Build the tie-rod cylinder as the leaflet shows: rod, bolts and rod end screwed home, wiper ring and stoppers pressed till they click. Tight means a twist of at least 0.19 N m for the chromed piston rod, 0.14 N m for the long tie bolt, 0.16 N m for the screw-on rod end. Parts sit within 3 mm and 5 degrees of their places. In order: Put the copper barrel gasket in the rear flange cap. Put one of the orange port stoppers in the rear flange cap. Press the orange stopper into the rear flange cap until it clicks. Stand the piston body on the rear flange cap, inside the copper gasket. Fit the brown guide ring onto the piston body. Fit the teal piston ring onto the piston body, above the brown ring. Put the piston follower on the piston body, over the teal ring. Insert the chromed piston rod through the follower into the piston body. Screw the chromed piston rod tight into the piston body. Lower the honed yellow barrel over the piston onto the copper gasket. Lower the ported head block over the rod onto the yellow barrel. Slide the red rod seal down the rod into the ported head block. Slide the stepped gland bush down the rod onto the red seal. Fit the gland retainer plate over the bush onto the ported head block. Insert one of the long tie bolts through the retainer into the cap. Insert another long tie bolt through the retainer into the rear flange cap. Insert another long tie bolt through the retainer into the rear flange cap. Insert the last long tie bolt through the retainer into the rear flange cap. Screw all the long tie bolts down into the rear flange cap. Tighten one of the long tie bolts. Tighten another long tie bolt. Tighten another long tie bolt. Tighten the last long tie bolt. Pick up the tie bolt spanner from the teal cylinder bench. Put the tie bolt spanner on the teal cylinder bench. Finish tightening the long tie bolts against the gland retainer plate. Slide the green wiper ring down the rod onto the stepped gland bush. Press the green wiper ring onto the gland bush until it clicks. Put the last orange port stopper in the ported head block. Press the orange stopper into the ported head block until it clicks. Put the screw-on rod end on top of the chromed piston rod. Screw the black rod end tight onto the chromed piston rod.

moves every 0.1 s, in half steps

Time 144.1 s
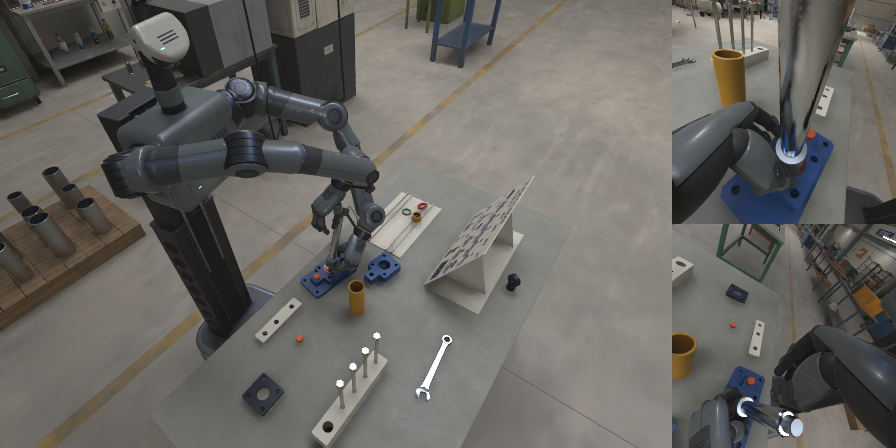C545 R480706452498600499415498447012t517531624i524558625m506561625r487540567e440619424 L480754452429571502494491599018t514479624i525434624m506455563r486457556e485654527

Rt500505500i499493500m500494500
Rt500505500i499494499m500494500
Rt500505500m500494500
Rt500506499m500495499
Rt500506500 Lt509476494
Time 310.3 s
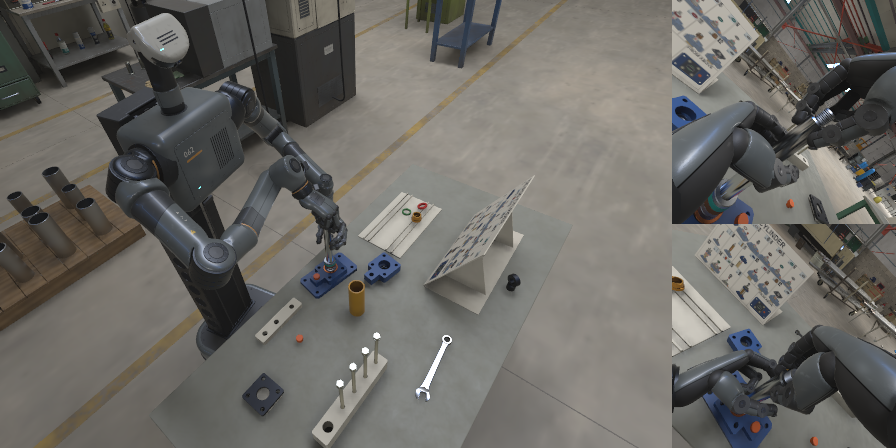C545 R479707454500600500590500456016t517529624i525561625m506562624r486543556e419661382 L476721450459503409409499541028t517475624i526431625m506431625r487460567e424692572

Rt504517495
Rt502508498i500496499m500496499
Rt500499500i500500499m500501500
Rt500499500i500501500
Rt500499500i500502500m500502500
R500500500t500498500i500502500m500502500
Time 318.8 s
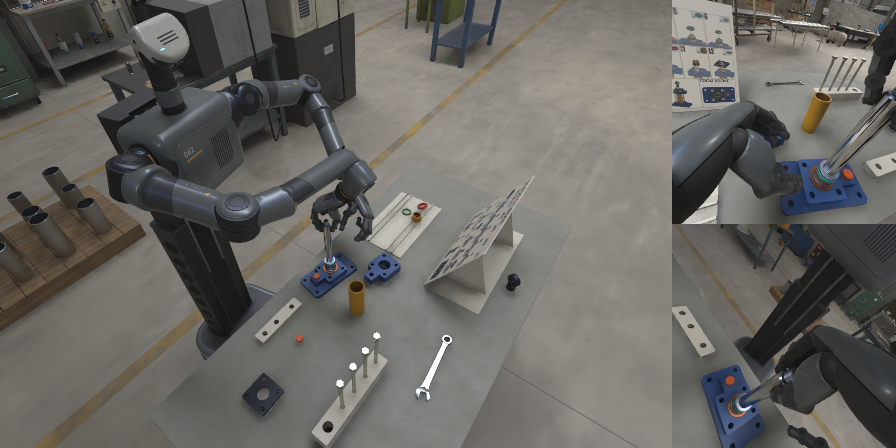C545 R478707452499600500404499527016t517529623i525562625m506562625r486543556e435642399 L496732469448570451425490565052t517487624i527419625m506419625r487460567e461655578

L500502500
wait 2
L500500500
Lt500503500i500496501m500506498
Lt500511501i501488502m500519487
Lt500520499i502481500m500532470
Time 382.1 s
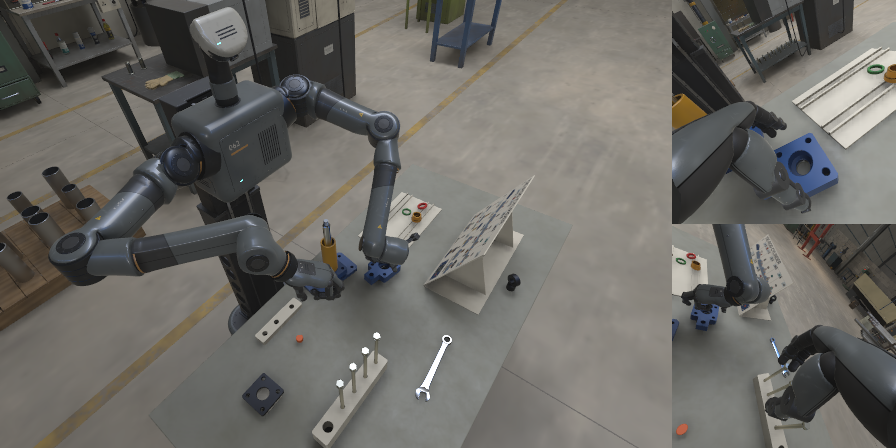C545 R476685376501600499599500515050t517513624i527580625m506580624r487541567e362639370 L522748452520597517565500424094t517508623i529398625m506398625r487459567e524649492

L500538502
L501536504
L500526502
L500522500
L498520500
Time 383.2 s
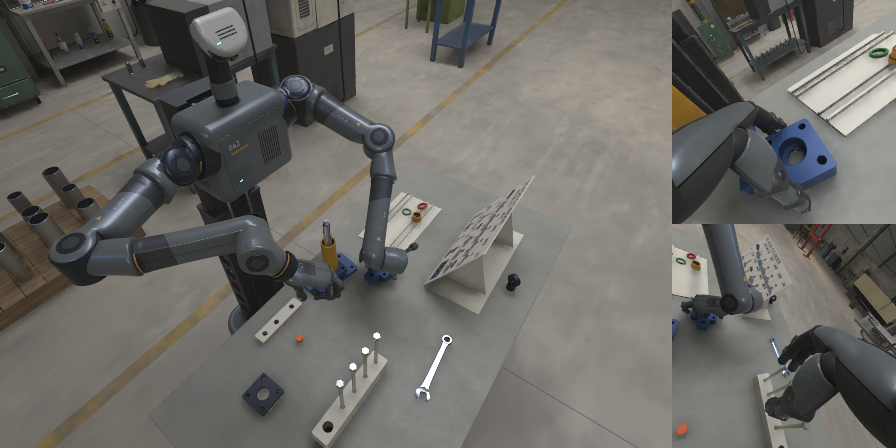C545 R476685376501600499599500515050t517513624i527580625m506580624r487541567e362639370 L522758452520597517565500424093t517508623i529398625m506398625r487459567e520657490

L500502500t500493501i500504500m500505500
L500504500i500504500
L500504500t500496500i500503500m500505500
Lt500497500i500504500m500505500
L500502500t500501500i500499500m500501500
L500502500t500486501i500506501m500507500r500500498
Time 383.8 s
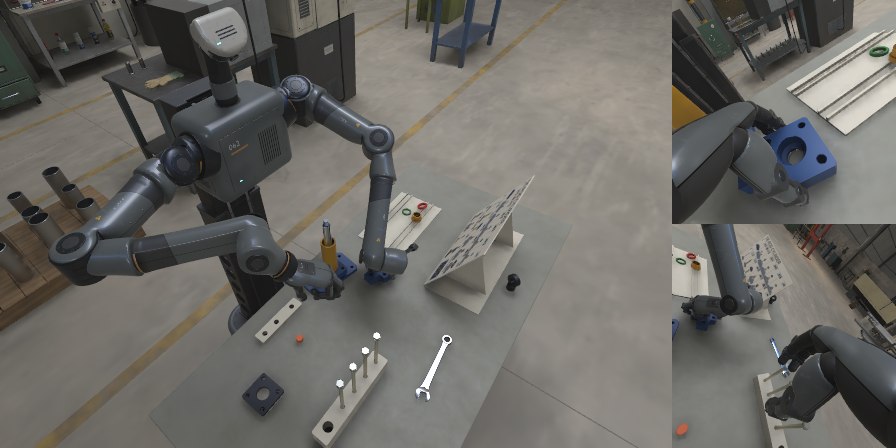C545 R476685376501600499599500515050t517513624i527580625m506580624r487541567e362639370 L522759452520597517565500424082t517502624i528403625m506404625r487459567e520658489

Lt501469500i499514502m500514500r500500497
Lt502456496i499521501m500521498
Lt502458496r500500497
Lt502458495i499521501m500522498r500500497
L500496500r500500497
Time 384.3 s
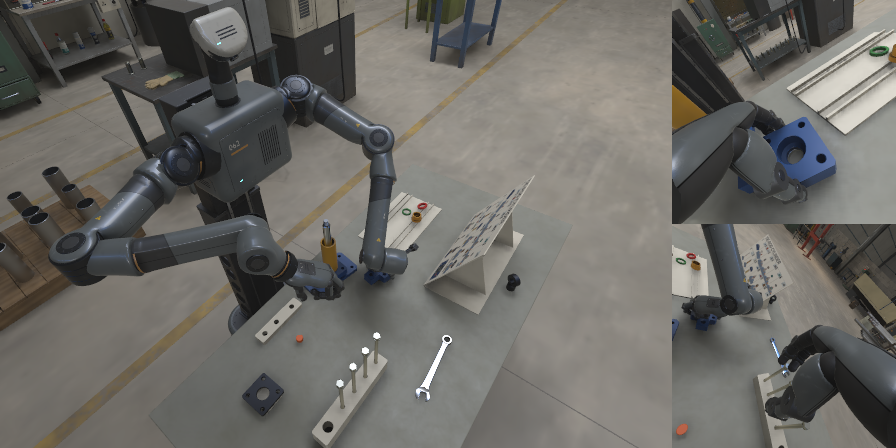C545 R476685376501600499599500515050t517513624i527580625m506580624r487541567e362639370 L522759452520597517565500424077t516499624i528405625m506405625r487459562e520658489

L500490500r500500497e504488497
L498482500t503459495r500500497
L498472500
L498464498t506459495r500499497
L498466498
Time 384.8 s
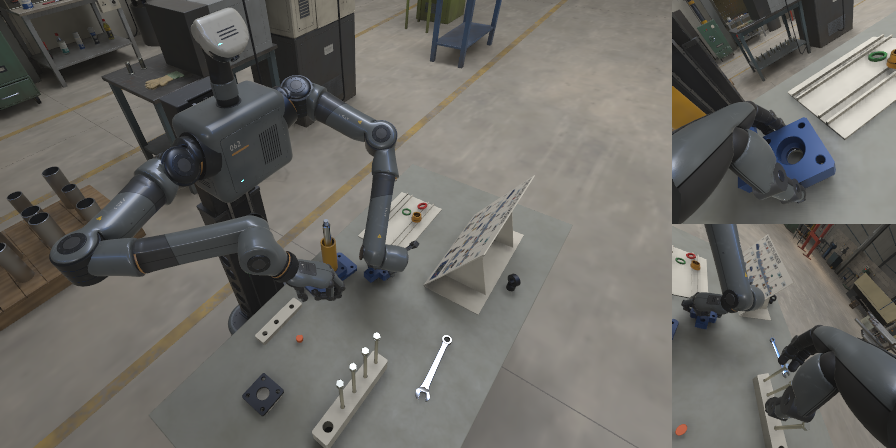C545 R476686376500600499599500515050t517513624i527580625m506580624r487541567e362639370 L522756452520597517565500424077t515498624i528405625m506404625r487459559e521655490

L498468498
L498476498r500499499
hold
hold
L498464500
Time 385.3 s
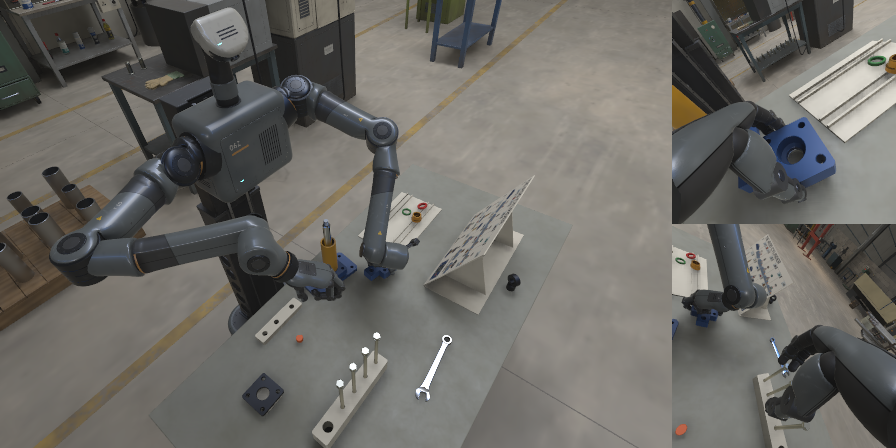C545 R476686376500600499599500515050t517513624i527580625m506580624r487541567e362639370 L522753452520597517565500424077t516498624i528404625m506404625r486458557e522653491

L496434501
L498406500t503459495e522436520
Re500496498 L496394501e520434519
L498384498e519428525
L496386501e517430525
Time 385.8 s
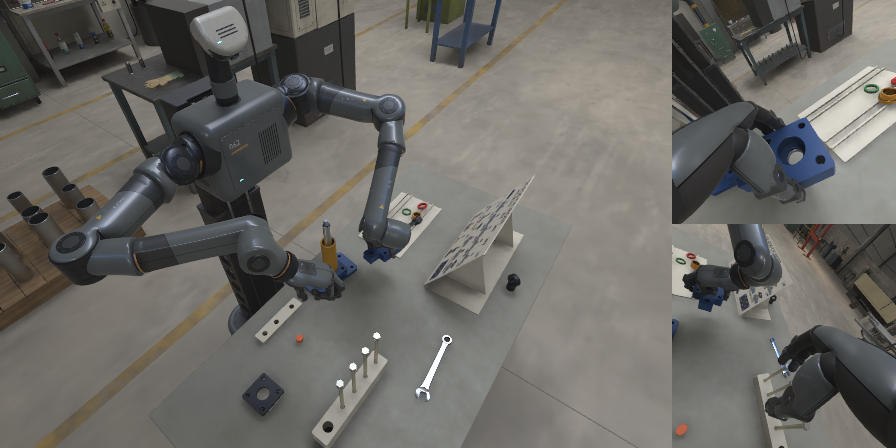C545 R476686376500600499599500515050t517513624i527580625m506580624r487541567e362638370 L522731452520597516565500424077t514498624i528404625m506404625r486458557e527638496

L496384499e510434522
L490386500502498500500e507440523
L484386499e503446518
L471390499e500446518
L453396499500500500500t506459495e496448511
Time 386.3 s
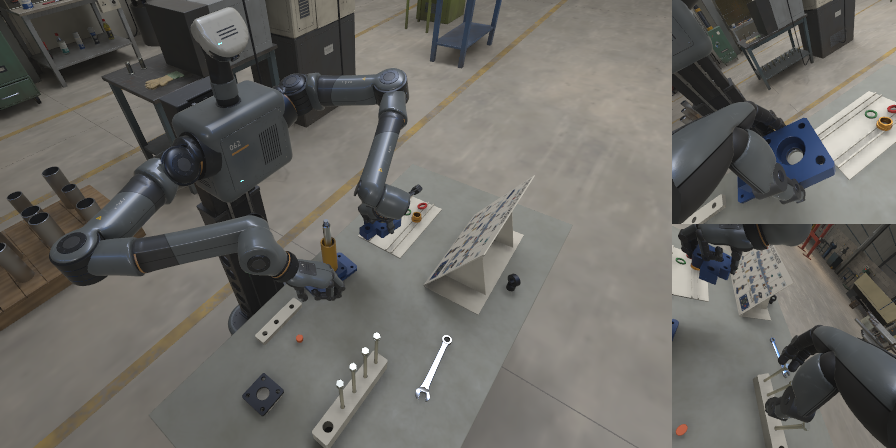C545 R476686376500600499599500515050t517513624i527580625m506580624r487541567e362639370 L518700452521596517565499424077t514498624i528405625m506404625r486458557e529622503

L436406498e493452503
L420424497e491462494
L408438498500498500500e489470486
L400456497e485472476
L396472498e483480467
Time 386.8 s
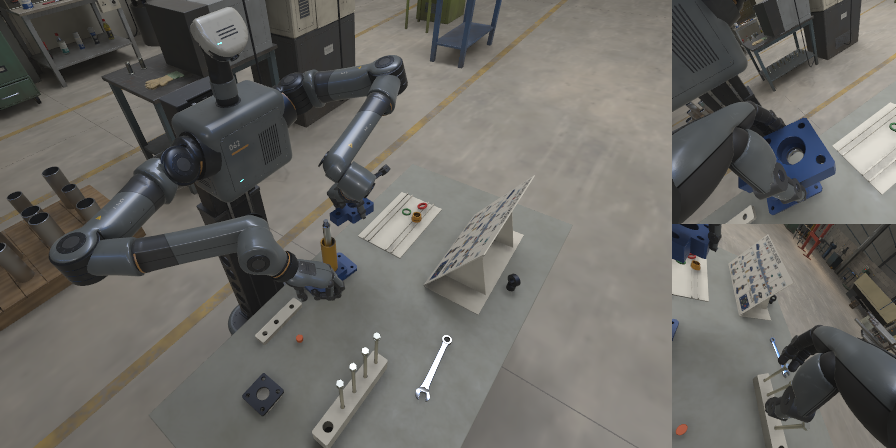C545 R476686376500600499599500515050t517513624i527580625m506580624r487541567e362639370 L495685451521596517565498424077t515498624i528404625m506404625r486458557e526613501

L394484498500500500500e482490459
L398494497e479496453
L424512498e485506462
L457526498e491514473
L484518499e498512488
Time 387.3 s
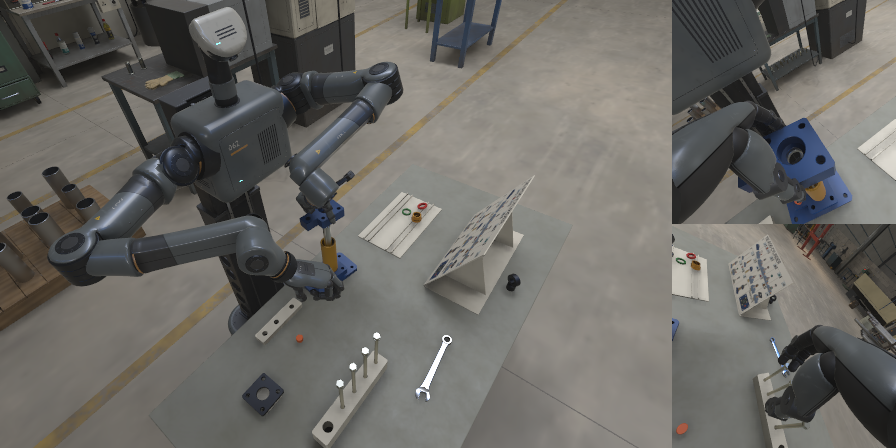C545 R476686376501600499599500515050t517513624i527580625m506580624r487541567e362639370 L476689450522596517565498424077t515498624i528404625m506404625r486458557e523613491

L496502501e499504496
Lt504459495e500498502
hold
hold
hold
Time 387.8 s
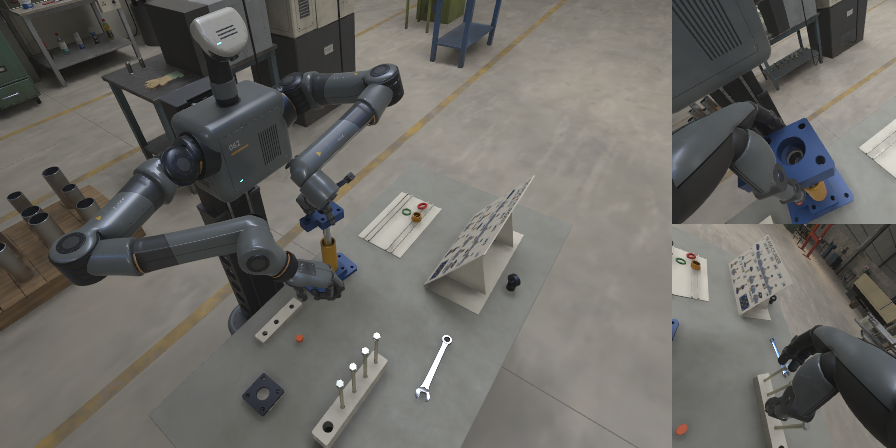C545 R476685376501600499599500515050t517513624i527580625m506580624r487541567e362639370 L476689450522596517565498424077t514498624i528404625m506404625r486458557e523614491

L496490501
hold
hold
hold
L496500503500496500500
L497508505
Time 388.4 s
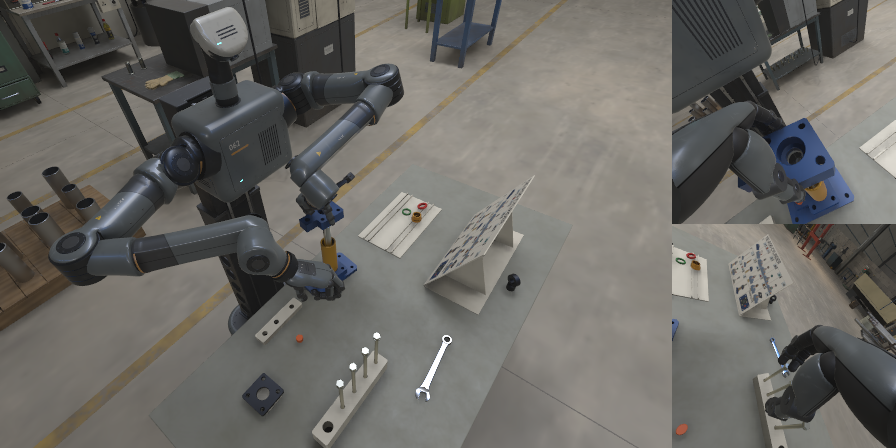C545 R476685376501600499599500515050t517513624i527580625m506580624r487541567e362639370 L476690451521596517566498425077t514498624i528404625m506404625r486458557e523614491

L499504504500498500500
L498498502
L498498500
L496500501e497498496
L498506500e497500494
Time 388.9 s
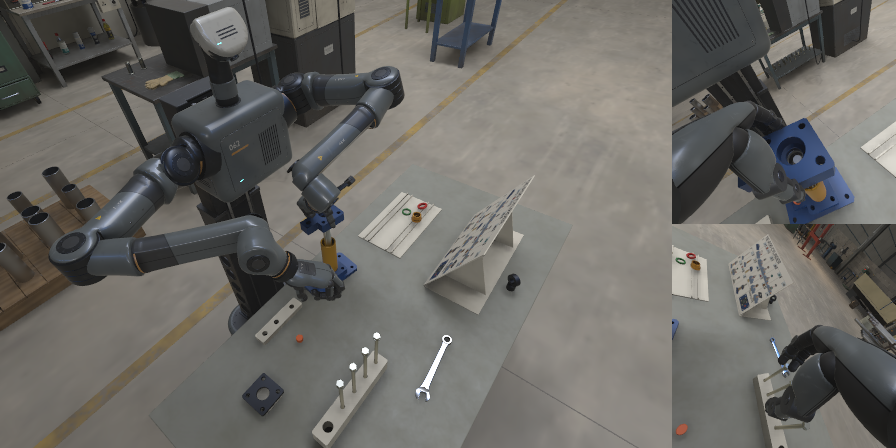C545 R476686376501600499599500515050t517513624i527580625m506580624r487541567e362639370 L476693451521596517567498426077t514498624i528404625m506404625r486458557e523616491

L498512500e499504496
L498512500e499508494
L496508501e499508494
L496502501t506459495e500504498
L496498503e500502500
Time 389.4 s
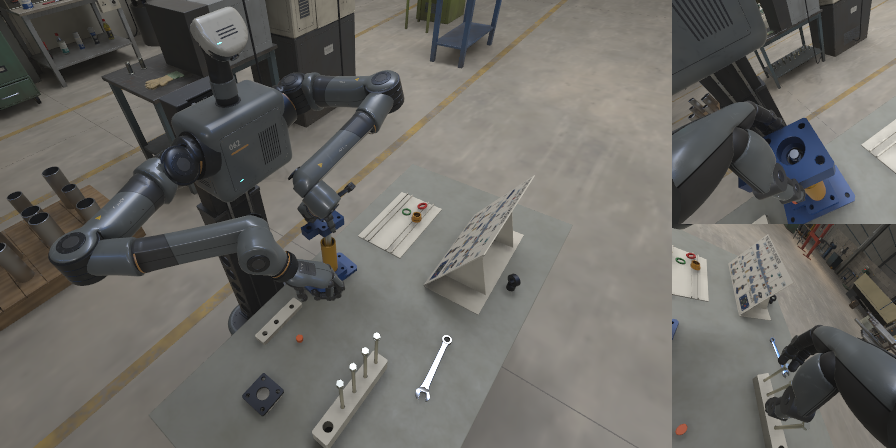C545 R476686376501600499599500515050t517513624i527580625m506580624r487541567e362639370 L476698451521596517567499426077t514498624i528404625m506404625r486458557e523618489

L498496500e497498496
L498492500e498494498
Le500496502
hold
hold
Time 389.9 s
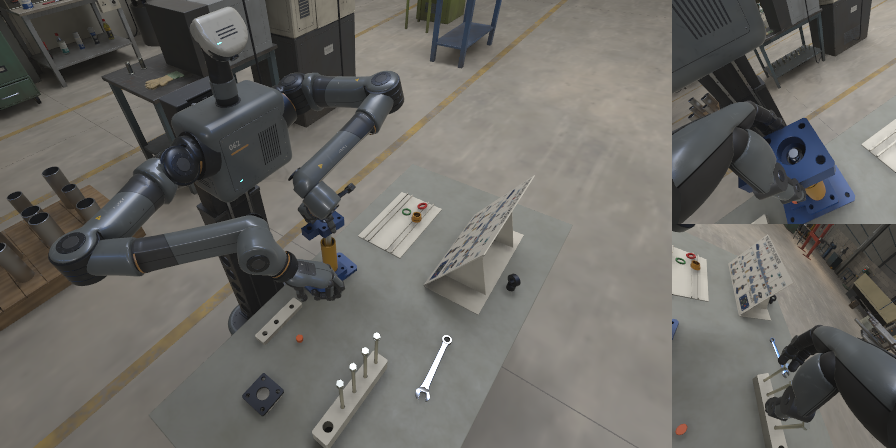C545 R476685376501600499599500515050t517513624i527580625m506580624r487541567e362639370 L476698451521596517567498426077t515498624i528404625m506404625r486458557e523618490

L498504500
L498520500
L498538500e495518487
L498550500e495526485
L498552500e495530485
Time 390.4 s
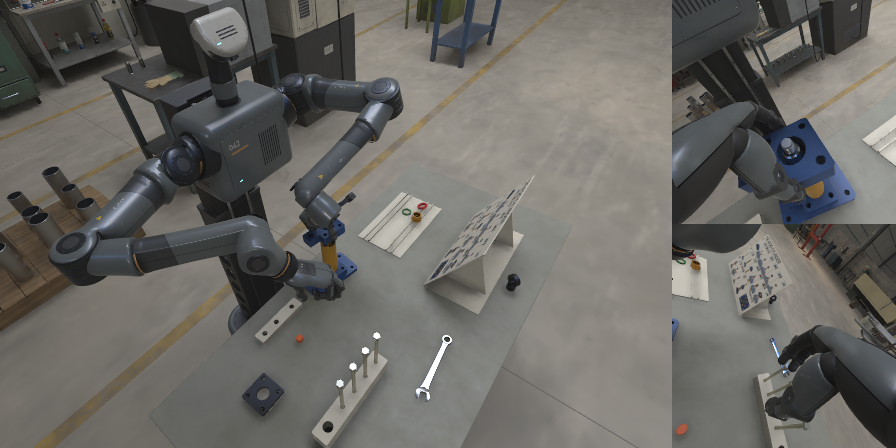C545 R476686376501600499599500515050t517513624i527580625m506580624r487541567e362639370 L476708451521596517567499426077t515498624i528404625m506404625r486458557e523623487

L498546500e495528487
L498532500e496522489
L498518500e496514491
L498508500e497506493
L498502502e500504498
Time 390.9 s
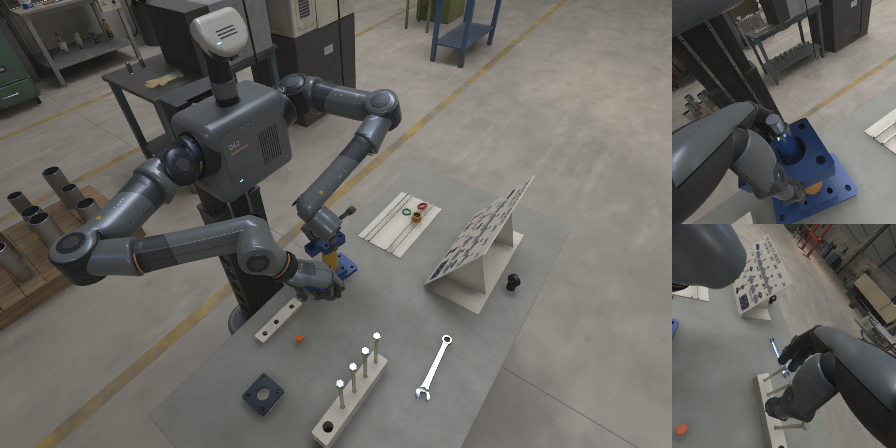C545 R476686376501600499599500515050t517513624i527580625m506580624r487541567e362639370 L476718451521596517567499426077t515498624i528404625m506404625r486458557e522629485

L498498500e500502498
Le500500500
L500498500500500498500t503459495
hold
R498500498 L500504502t502469498i499516501m500517499
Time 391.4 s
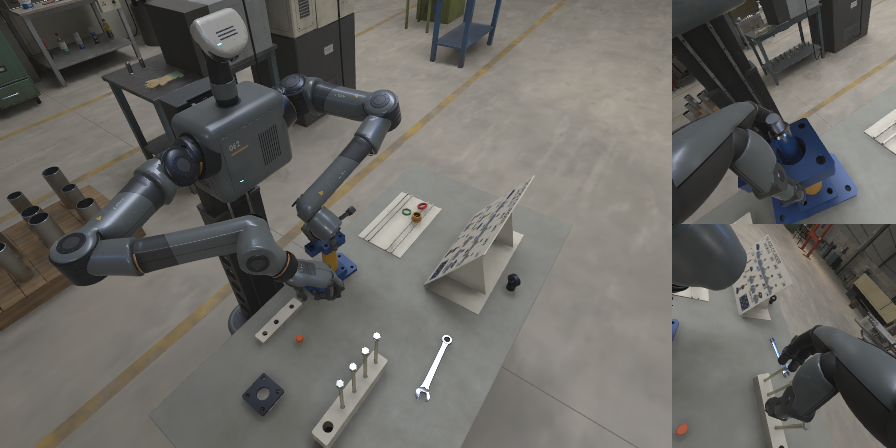C545 R476686376501600499599500515050t517513624i527580625m506580624r487541567e362639370 L476718451521596518567499426077t515498624i528404625m506404625r486458557e522629485

R484518493500494500500 L498504502t501489501i500505501m500506500
R471538485500486500500 L498502500t501500500i500499500m500499500
R457554476500478500500 Lt501501500
R447566470500474500500 L498500498t500501500i500498500m500498500
R443574466500474500500 Lt500501500m500498500
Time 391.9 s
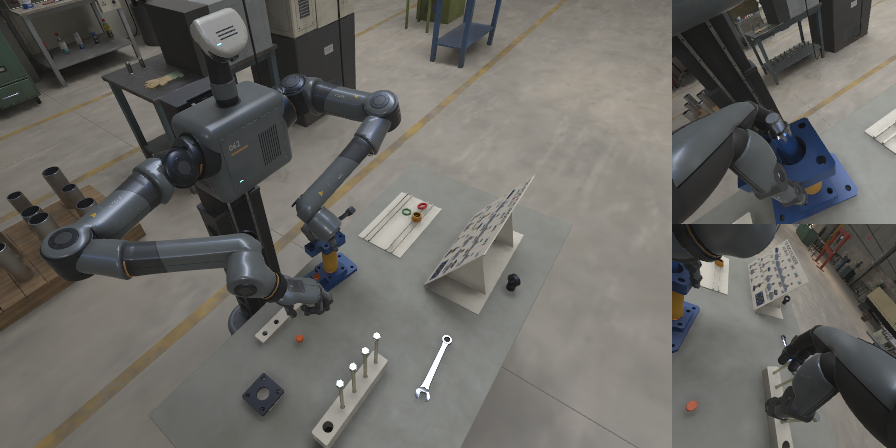C545 R467697371501600499596500530050t517513624i527580625m506580624r487541567e357638373 L476719451522596518567499426083t515501624i528402625m506402625r486458557e522630485

R443576468502474502500 L495494497t500505500i500496500m500495500r500501502
R443572468500472502500 L486478489t501507499i500495499r500501505
R443574468500472500500 L476456480i500497499r500501505
R441574467500472500500 L471432475498496500500i500499500r500501506e489466488
R441574467500472500500 L478418480498490502500r500501505e496456501
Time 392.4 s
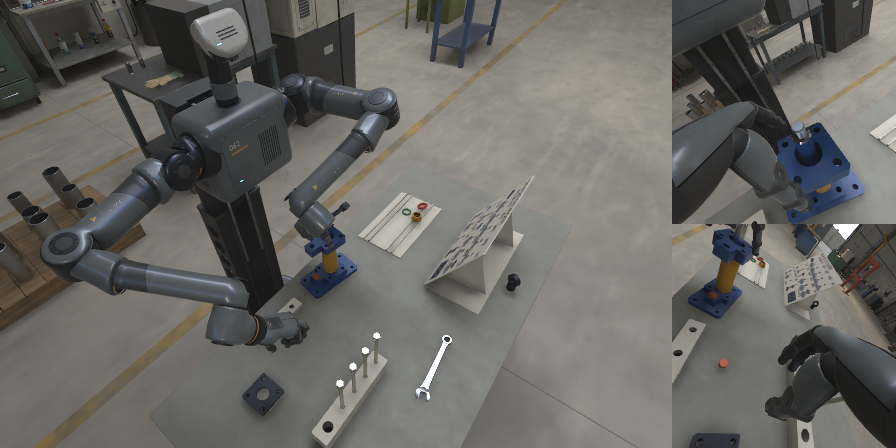C545 R453716363501600500586499551050t517513624i527580625m506580624r487541567e353643375 L472712448522596517567498426094t516508623i529398624m506397625r487459561e520625483

R443574468500472502500 L509418506496482503500t501501500r500501504e518452541
R445574470500472502500 L543432534494476501500e539456584
R446572472498472502500 L570458556494474501500r500500501e543468606
R448568473498474500500 L582484566494476501500r500500501e536476613
R457556476500480500500 L582496568496478501500e526484613
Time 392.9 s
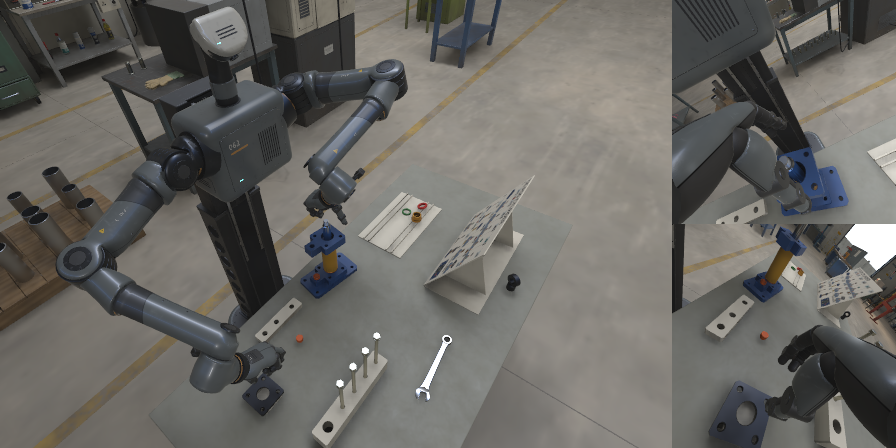C545 R436738353501600500568499573050t517513624i527580625m506580624r487541567e355654376 L483695456517597515581495442096t517509623i529397625m506397625r487460566e528615504

R466542480500484502500 L580498566496478501500e516488613
R482522489 L580500566496478499500e505490611
L582500568496480499500e496492607
R500498502498500500500 L583500569498480498500e489496602
L583500569496478499500e482496595
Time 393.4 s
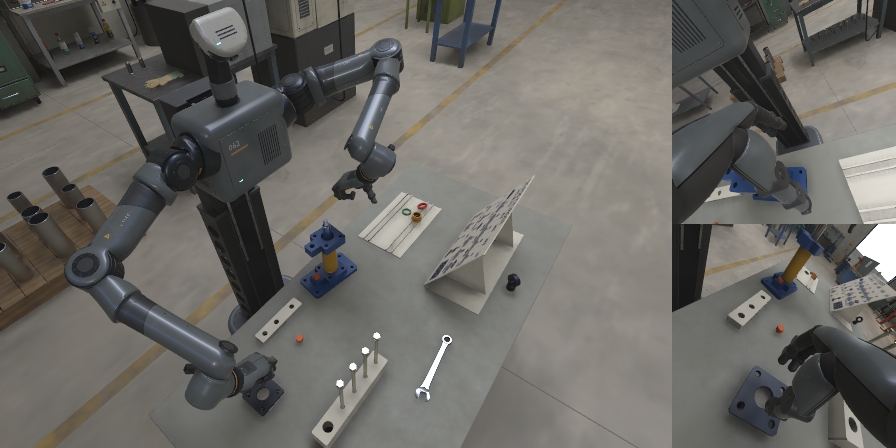C545 R432743350500600500563500578050t517513624i527580625m506580624r487541567e356657376 L504695475514598514591493460096t517509623i529397625m506397625r487460567e528613535

L582500568496478499500
L580500566496480499500
L582500566496480499500
L582498568496480499500
L580498568496478499500
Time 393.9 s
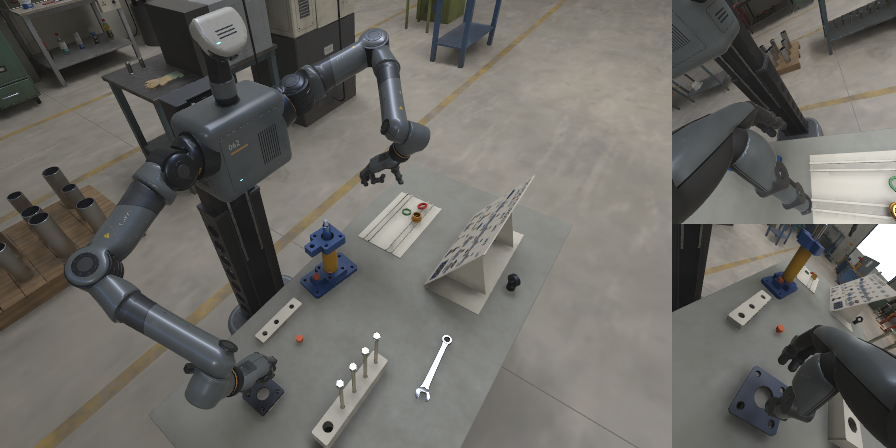C545 R431743350500600500563500578050t517513624i527580625m506580624r487541567e356657376 L526695493511599511597491479096t517509623i529397625m506397625r487460567e520613557

L580500566496478499500
L582500566496480499500
L580500566496480499500
L580500566496478499500
L580500568496478499500
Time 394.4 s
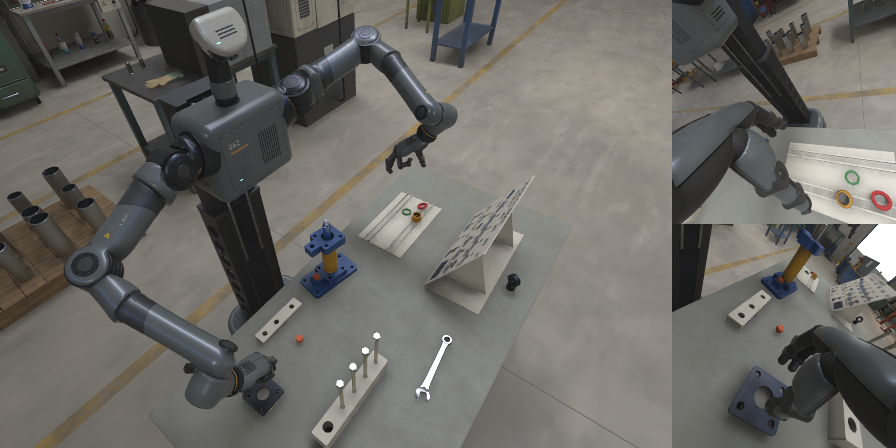C545 R431743350500600500563500578050t517513624i527580625m506580624r487541567e356657376 L548695512509599508600490500096t517509623i529397625m506397625r487460567e515613565

L580504568496478499500
L578512564496478499500e506500491
L570536556496476499500e513508483
L560560545495474497500e519518480
L537584532495474495500
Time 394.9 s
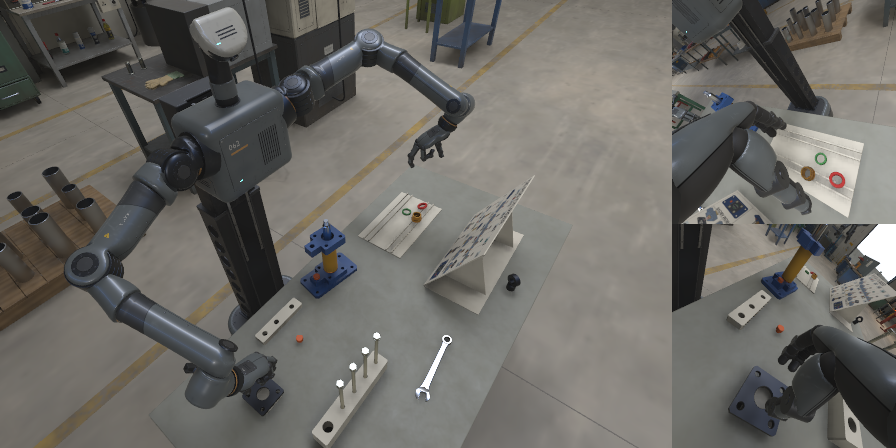C545 R431743350500600500563500578050t517513624i527580625m506580624r487541567e356657376 L566700527508600505597491521096t517509623i529397625m506397625r487460567e518616563

L517596515495476495500
L503604506495478495500
L500606500495478495500
L498604498495478495500
L498600498495480497500e517542474
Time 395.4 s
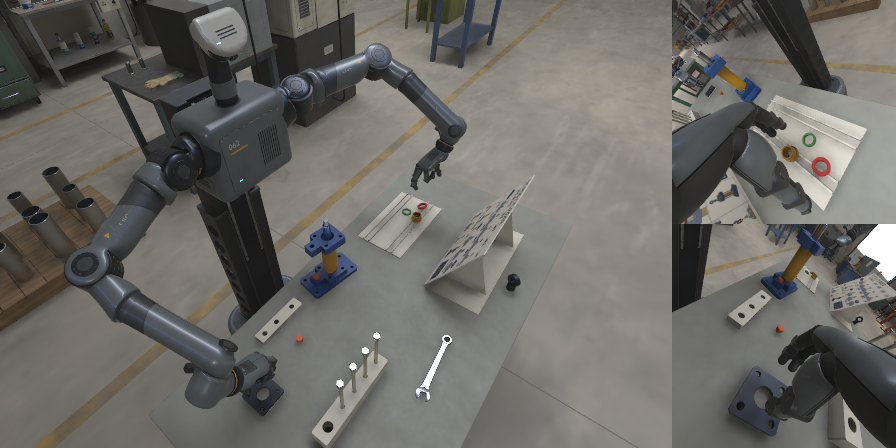C545 R431743350500600500563500578050t517513624i527580625m506580624r487541567e356657376 L570727530511599503590489543096t517509623i529397625m506397625r487460567e523626558

L498584498497484496500
L498560498497488496500
L496532501
L498510500500498498500
hold
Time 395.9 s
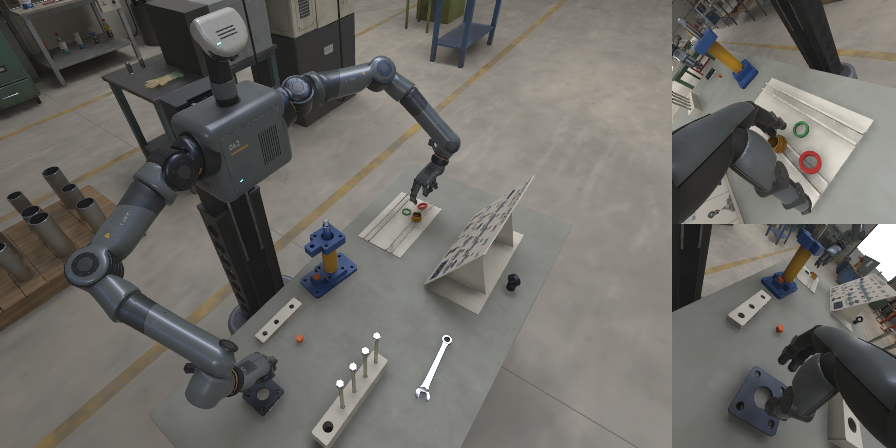C545 R432743350500600500563500578050t517513624i527580625m506580624r487541567e356657376 L570744530513599503584488553096t517509623i529397625m506397625r487460567e525633554

hold
hold
hold
R500500500
R502500498 L502500500
hold
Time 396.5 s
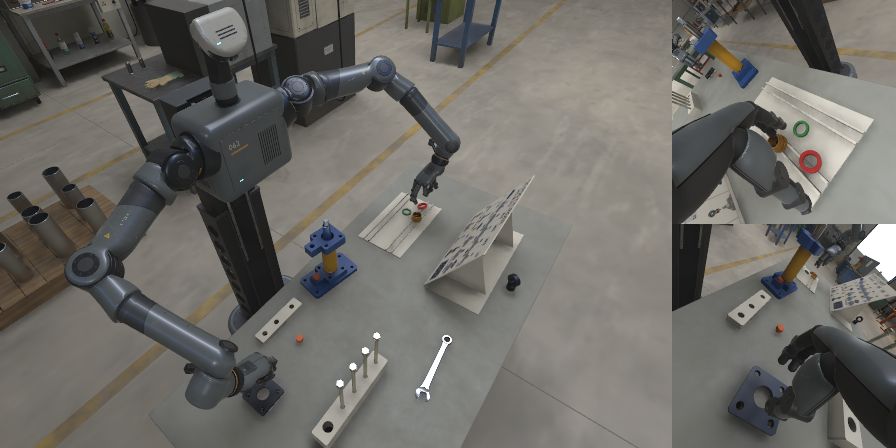C545 R432743350500600500563500578050t517513624i527580625m506580624r487541567e356657376 L570744530513599503584488553096t517509623i529397625m506397625r487460567e525633554

hold
hold
Lm500501500
Lt500501500i500499500m500514499
Lt500502499i500498499m500543485
Lt500503499i500498499m500555462
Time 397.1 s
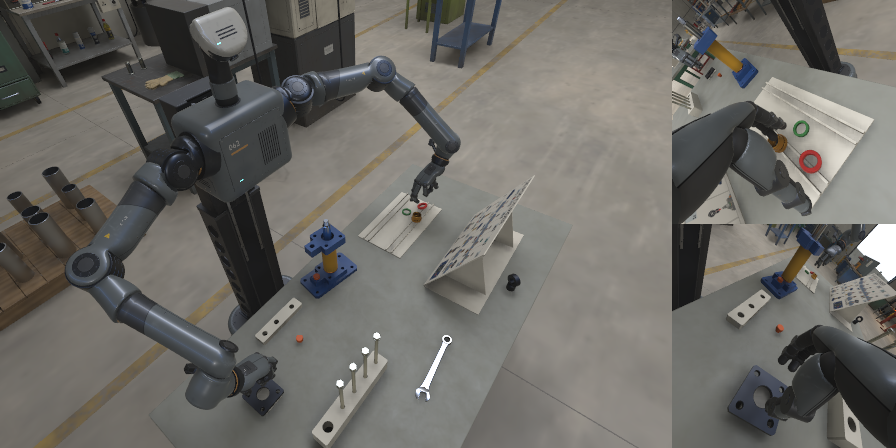C545 R432743350500600500563500578050t517513624i527580625m506580624r487541567e357657376 L570744530513599503584488553088t517511623i529397625m506415622r487460567e525633554

Lm500540455
Lm500517466
hold
Lm500501495
hold
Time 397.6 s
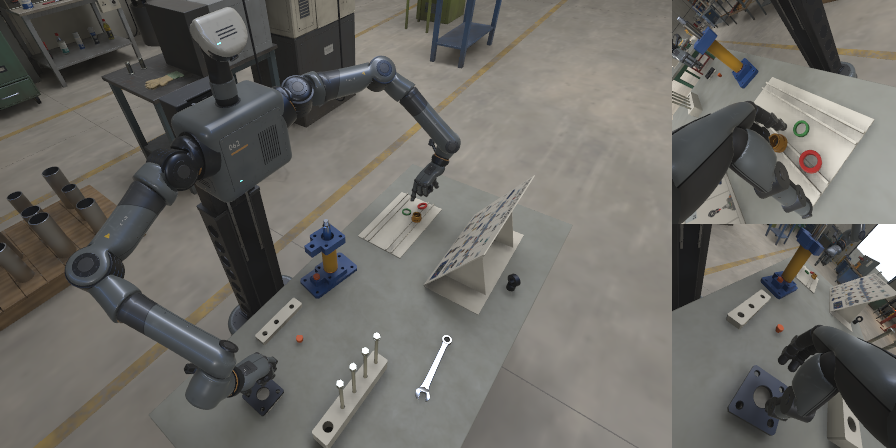C545 R432743350500600500563500578050t517513624i527580625m506580624r487541567e357657376 L570744530513599503584488553068t517512622i529399625m506456575r487460567e525633554

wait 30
Lt500492502i500501500
Lt500486502i499506500
Lt500483501i499509499
Lt500488500i499508499
Lt500490499i499508499
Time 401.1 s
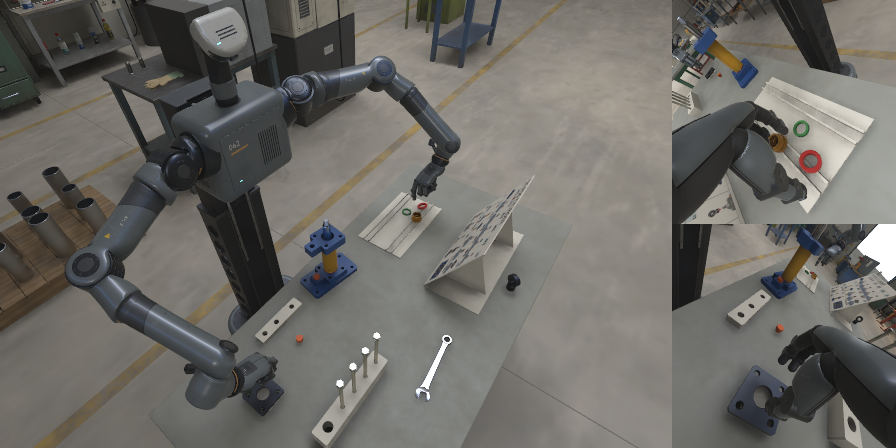C545 R432743350500600500563500578050t517513624i527580625m506580624r487541567e357657376 L570744530513599503584488553047t517496624i528409625m506456575r487460567e525633554

Lt500494500i499511500
Lt500493500i499510500
Lt500488500i499508500m500500499r500500499
Lt500499500i500501500r500499500
Lt500498500i500506500r500499500
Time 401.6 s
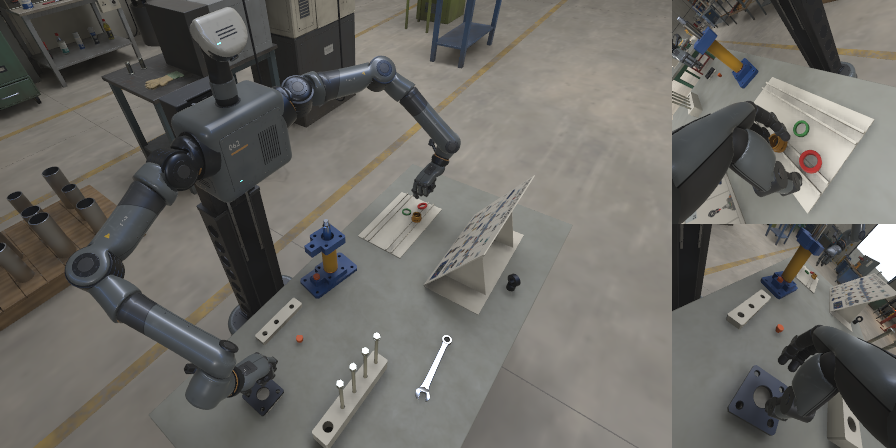C545 R432743350500600500563500578050t517513624i527580625m506580624r487541567e357657376 L570744530513599503584488553029t517484624i526421625m506456575r487460566e525633554

Lt500503500i500499500r500500501
Li500499500m500500501
Li500498500
hold
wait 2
L500502500
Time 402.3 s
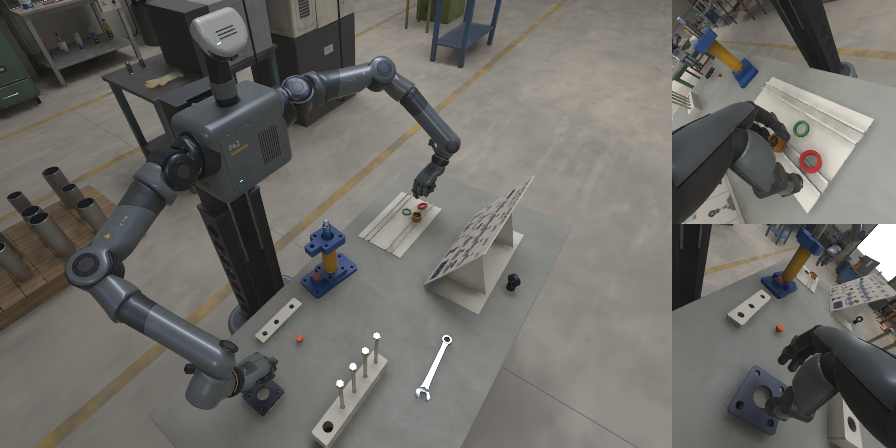C545 R432743350500600500563500578050t517513624i527580625m506580624r487541567e357657376 L570744530513599503584488553032t517487624i526421625m506456575r487460567e525633554

L500512500500504500500
L498524500500508498500
L496536501502512498500
L496540503501514496500
L498536502501512496500
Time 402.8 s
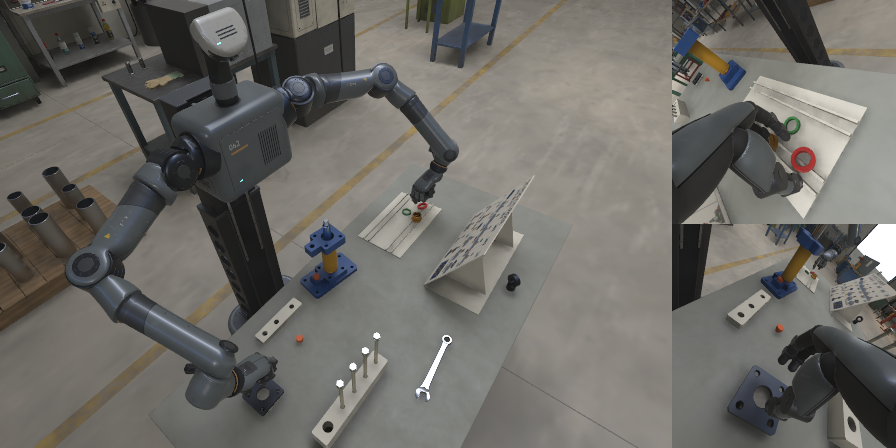C545 R432743350500600500563500578050t517513624i527580625m506580624r487541567e357657376 L570752530515599502588486545032t517487624i526421625m506456575r487460567e526638551

L498532502502510498500
L498528500500506498500
L498524500
L500518500
L500516500
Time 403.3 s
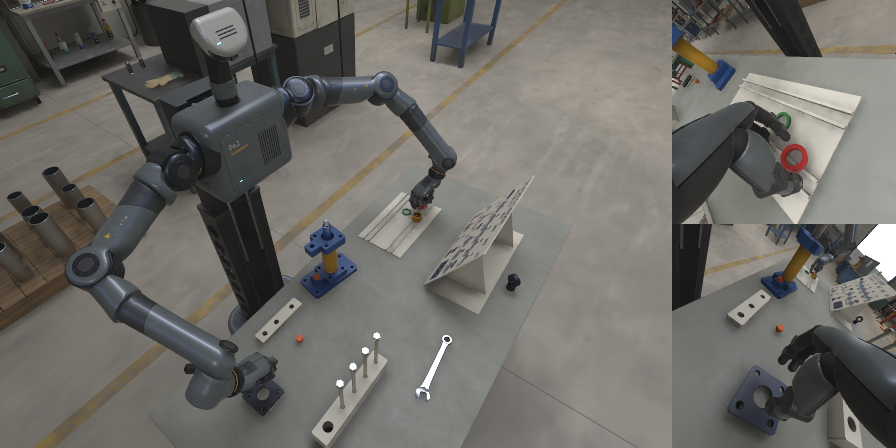C545 R432743350500600500563500578050t517513624i527580625m506580624r487541567e357657376 L570759530516599501590485542032t517487624i526421625m506456575r487460567e527643549

L500510500
L498506500
L500504502
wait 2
L500502500
Lt500497500i500503500
Lt500495500i500505500
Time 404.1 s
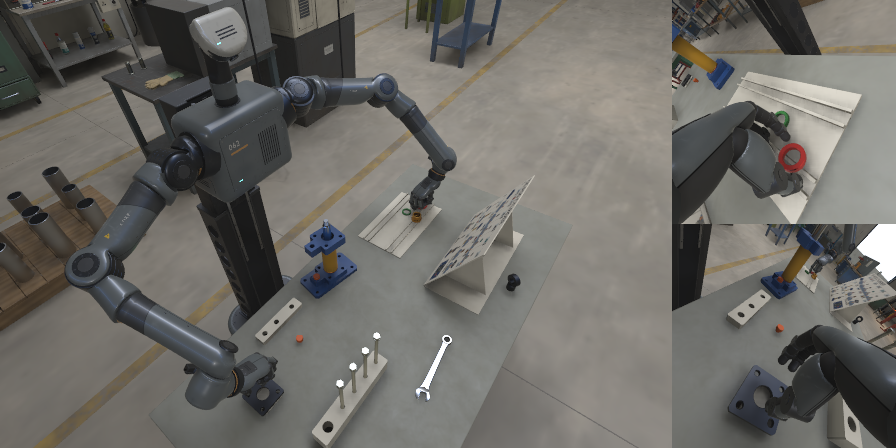C545 R432743350500600500563500578050t517513624i527580625m506580624r487541567e357657376 L570760530516599501590485542031t517486624i526422625m506456575r487460567e527645548

Lt500495500
Lt500495500i500505500
Lt500496500i500505500
Lt500496500i500505500
Lt500500499i500501500
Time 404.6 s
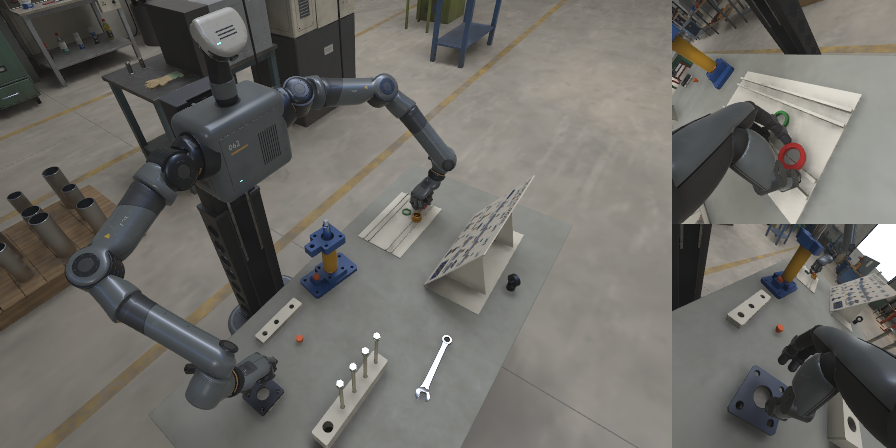C545 R432743350500600500563500578050t517513624i527580625m506580624r487541567e357657376 L570760530516599501590485542022t517481624i526428625m506456575r487460567e527645548

Lt500494499i499506499m500500498r500500498
Lt501488498i499512497m500500497r500500497
L500498500t502484497i499515496
L500498500m500500497r500500497
Lt503484497i499516496m500500497r500500497
